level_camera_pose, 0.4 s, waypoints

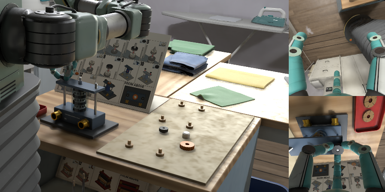R -232 411 1353, 0 100 0, -44 0 90, 23, tips 0 -17 145, 17 10 146, -17 12 145. L -612 253 1231, 0 100 0, 99 0 -15, 142, tips 0 82 147, 71 -41 147, -71 -41 147. Base. Camera 1429, 2 33 95, 100 -7 0
R442603588500600500456500590023t500500500i500500500m500500500 L347563558500600500599500485142t500500500i500500500m500500500 B500500500

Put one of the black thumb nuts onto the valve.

R442603588501600500456501590025t500498500i501501500m498500500
